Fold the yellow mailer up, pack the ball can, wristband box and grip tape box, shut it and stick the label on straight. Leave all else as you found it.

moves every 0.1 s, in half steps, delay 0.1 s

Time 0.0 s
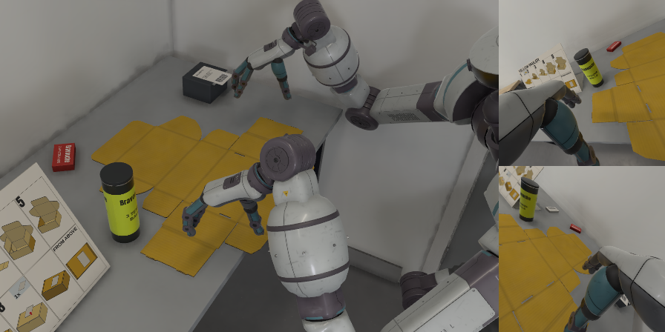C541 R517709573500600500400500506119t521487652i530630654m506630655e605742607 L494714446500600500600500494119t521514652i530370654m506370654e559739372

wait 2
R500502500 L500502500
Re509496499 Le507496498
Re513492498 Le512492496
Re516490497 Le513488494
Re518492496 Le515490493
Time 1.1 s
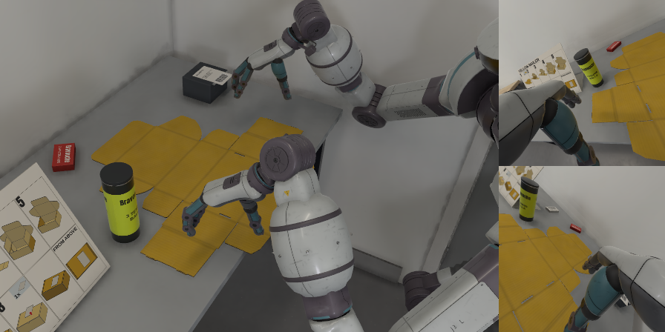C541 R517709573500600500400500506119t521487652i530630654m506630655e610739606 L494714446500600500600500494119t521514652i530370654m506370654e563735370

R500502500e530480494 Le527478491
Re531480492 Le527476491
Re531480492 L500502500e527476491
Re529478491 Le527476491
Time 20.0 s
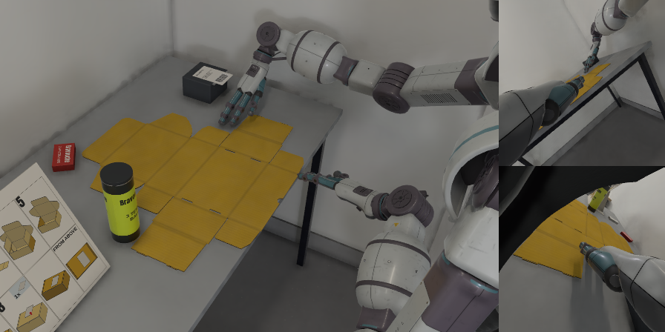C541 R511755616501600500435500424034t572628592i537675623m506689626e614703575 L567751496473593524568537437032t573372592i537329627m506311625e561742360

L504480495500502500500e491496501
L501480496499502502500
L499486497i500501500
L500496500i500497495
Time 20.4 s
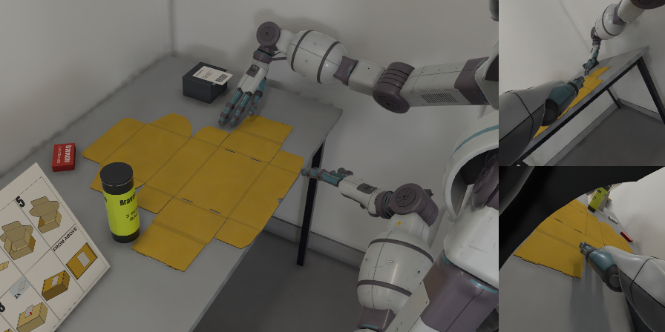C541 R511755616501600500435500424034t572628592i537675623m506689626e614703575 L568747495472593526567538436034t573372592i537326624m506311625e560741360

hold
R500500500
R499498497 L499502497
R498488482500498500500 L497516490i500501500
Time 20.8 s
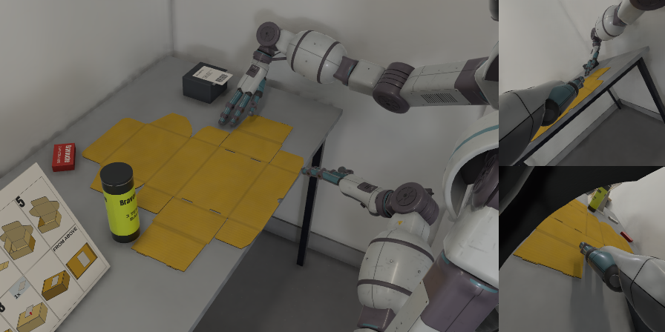C541 R511755616501600500435500424034t572628592i537675623m506689626e614703575 L568747495472593526566538436034t573372592i537326624m506311625e560741360

R495476466500496500500 L495532483i500497495
R497472454500494500500 L495538479e497486461
R498476448 L496538477i501494493
R498486446500496500500 L493538478
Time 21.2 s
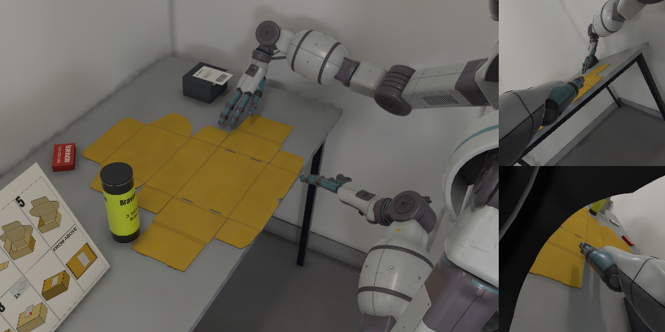C541 R511751610500600500437501422034t572628592i537675623m506689626e616705574 L567752492472593526567538436033t573372592i537327625m506311625e560739355

R500492447498494499500 L493540478i500501500
R499492449 L490538479i500501500e495486466
R498494448498496499500 L490538479
R498498448500494500500 L490538481i501494492
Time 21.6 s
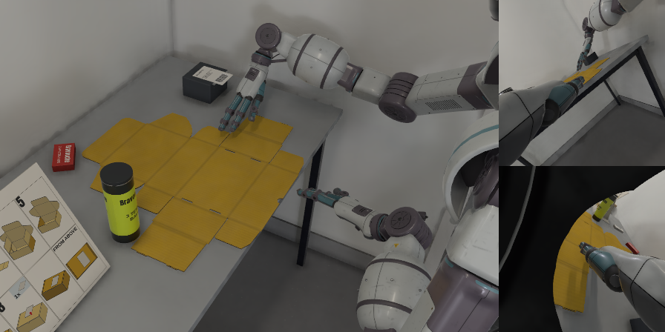C541 R511748599501600500440501420034t572628592i537675623m506689626e619710572 L565760487472593526567538436032t573372592i537329627m506311625e560736347

R498500446 L490538481501498498500
R500506447498496499500 L490538481e496486475
R498506448497494501500 L487536483
R498510446 L484536486
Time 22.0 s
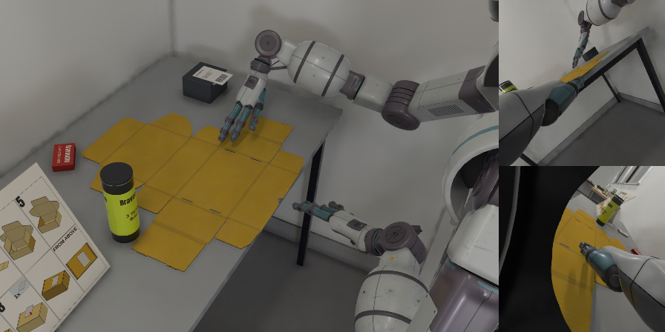C541 R510749587501600501443501418034t572628592i537675623m506689626e621714569 L563769483473593525567537436034t573372592i537326624m506311625e560734341

R500518447500496500500 L482540485i500501500
R504526453500494500500 L483538489i500497495
R508530460 L484536492e494492494
R506520477498498499500 L491522497
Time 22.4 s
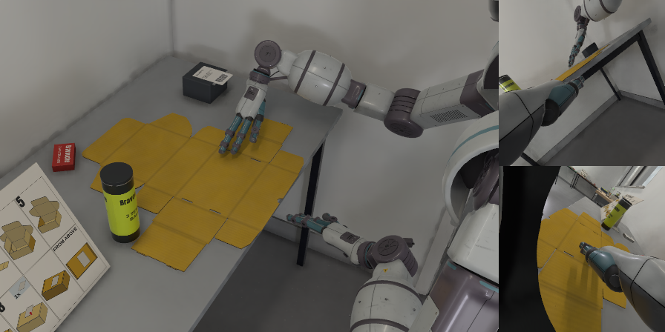C541 R510752576500600501446501416034t572628592i537675623m506689626e623719565 L559777480473593525567537436033t573372592i537328626m506311625e560731338

hold
R500500500 L500500500i500501500
Li501497495
R500500500
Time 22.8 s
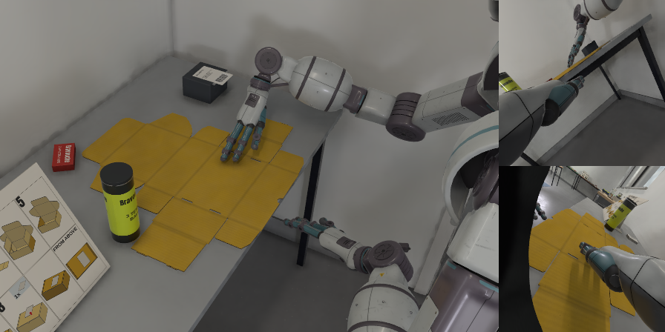C541 R511755573500600500447500415034t572628592i537675623m506689626e624720564 L558780480473593526567537436033t573372592i537327625m506311625e559731337

Li501494493
R500498500
Li500501500
Li500501500
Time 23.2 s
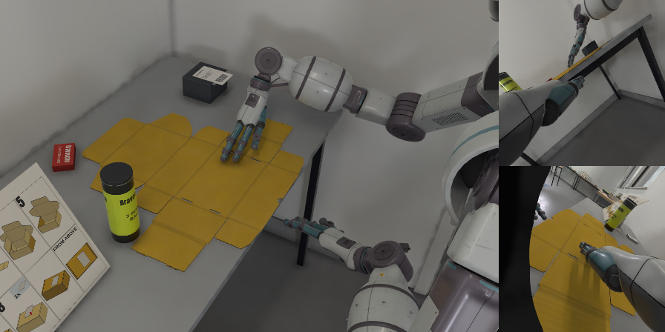C541 R511755573500600500447500415034t572628592i537675623m506689626e624720564 L558780480473593525567537436034t573372592i538325623m506311625e559731337

hold
Li500494493
hold
hold
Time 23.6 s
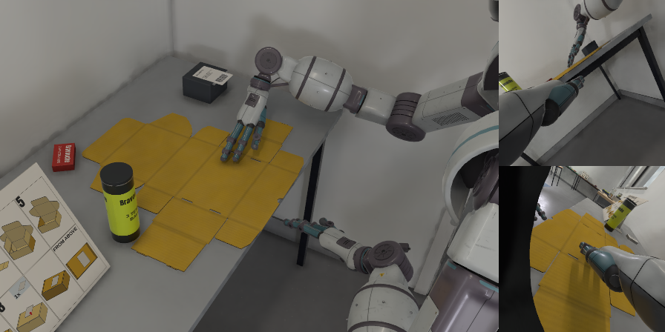C541 R511754573500600500447500415034t572628592i537675623m506689626e624720564 L558780480473593525567537436032t573372592i537329627m506311625e559731337

R500504500
R500506500 Li500501500
R500508500
R500508500
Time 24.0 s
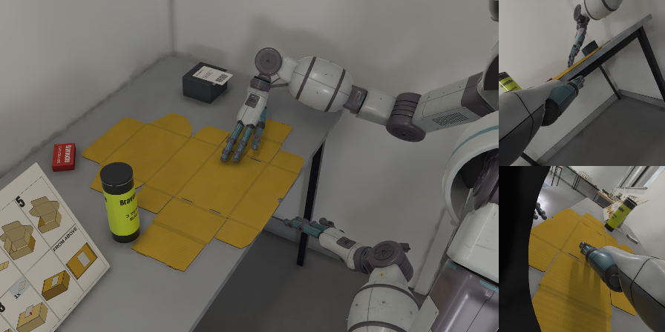C541 R511755573500600500447500415034t572628592i537675623m506689626e624720564 L558780480473593525567537436034t573372592i537326624m506311625e559731337

R500506500 Li501494493
R499506502
R500506500
R500508500
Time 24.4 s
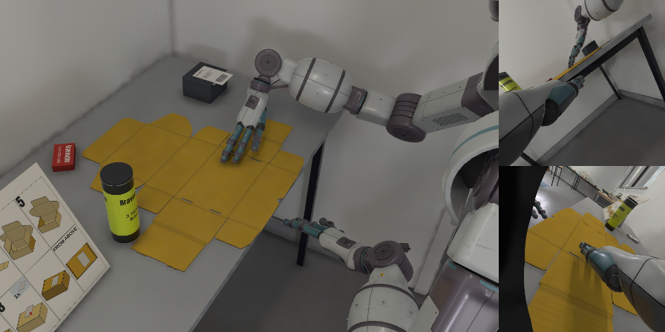C541 R511756573500600500447500415034t572628592i537675623m507690625e625721564 L558780480473593525567537436034t573372592i537326624m506311625e559731337

R500508500 Li500501500
R500510500
R498510499i500503496m499499502
R500500500500500500500i500503496m499498503 Li501494493
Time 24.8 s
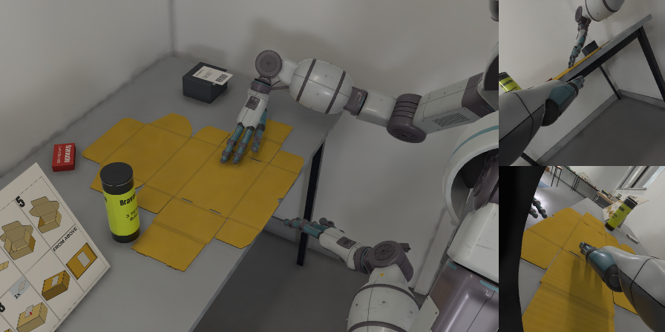C541 R511757573499600499447499415035t572628592i538675623m507691624e625721563 L558780480473593525567537436033t573372592i537328626m506311625e559730337

R500498500503500499500i500503495
Ri500501498
Li500501500
Ri500501499m500498503 Li500500499
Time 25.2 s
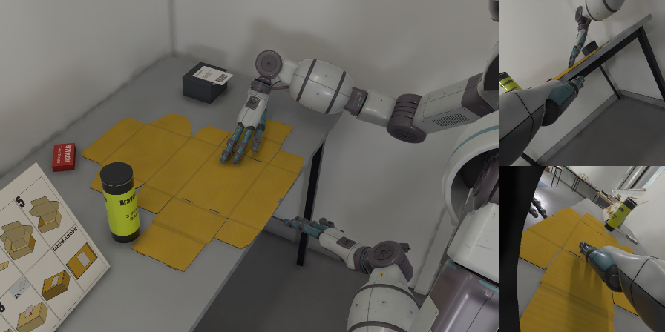C541 R511757573499600499447499415034t572628592i537675623m506690625e625721563 L558780480473593525567537436034t573372592i537325623m506311625e559731337

Ri500503496 Li500501500
R500504500m500497503 Li501494493
R503508497503500497500i501504495m500495506
R508512495i501503496m500495505
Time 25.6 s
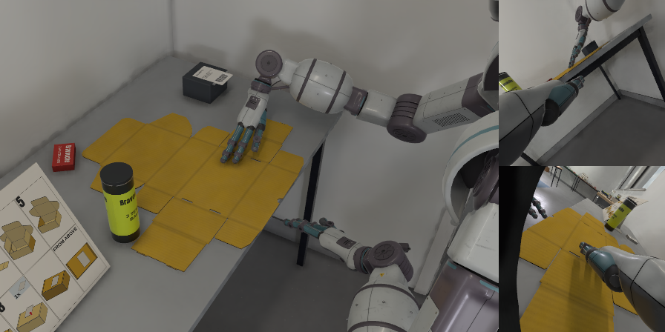C541 R511757573499600499447499415034t572628592i537674624m506690625e625721563 L558780480473593525567537436032t573372592i537328627m506311625e559731337

R515514493m501497503 Li500500499
R521512489i500503496m502493507 Li500500499
R526512486504498495500i500502497m504498502 Li499500500
R526510486i500503495m506493507 Li500495494
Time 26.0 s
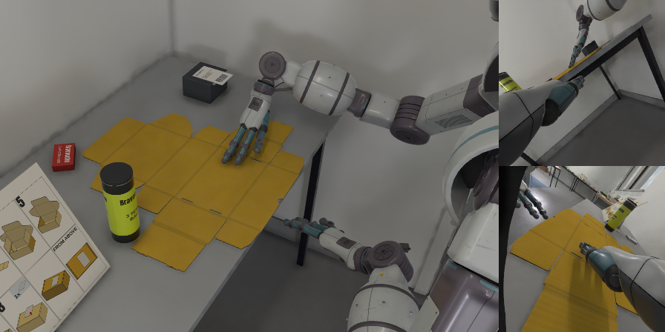C541 R513758572498600498446497416034t572628592i537674623m502690626e628722563 L558780480473593526567537436033t573372592i537327625m506311625e559730337

R526512486i500500499m506498500
R526510486i500500499m507498499
R528510487m507498499 Li500501500
R526508488i502503496m505496502 Li500501500
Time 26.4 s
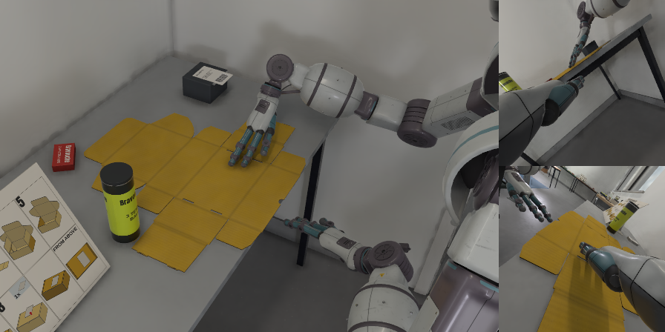C541 R518758569498600498446497416034t572628592i536674624m505690625e634725562 L558780480473593526567537436034t573372592i537325623m506311625e559731337

R526508488m503502497
R528508487i504504495 Li501494493
R521506490i504503495m501497504
R510504495i504503495m500496507
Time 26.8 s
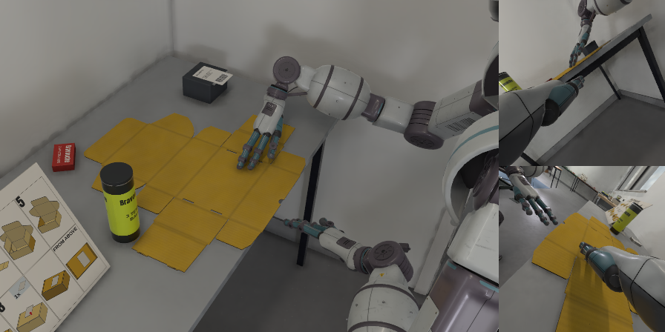C541 R524758566499600498446498416035t572628592i536676622m509691621e639726562 L558780480473593526567537436032t573372592i537329627m506311625e559731337

Ri503503495m499495507 Li500501500
Ri502503494m499495507 Li500501500
Ri501503494m499497504
R497500501i500503495 L497500501i501494493
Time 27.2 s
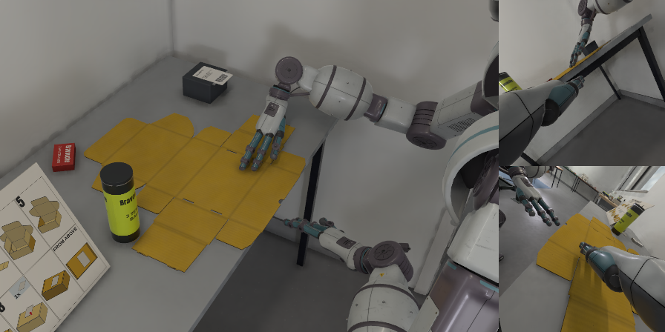C541 R525758566499600499446498416035t572628592i539676621m508691623e640726562 L558779480473593526567537436032t573372592i537329627m506311625e559731337

R491492501503496497500i499503497m499495506 L493500502
R484486503503494497500m499495506 L489498502
R478484507503494497500i499503496m499495506 L489498502i500501500
R478488509503496497500i499500499m499497504 L490498503i500501500
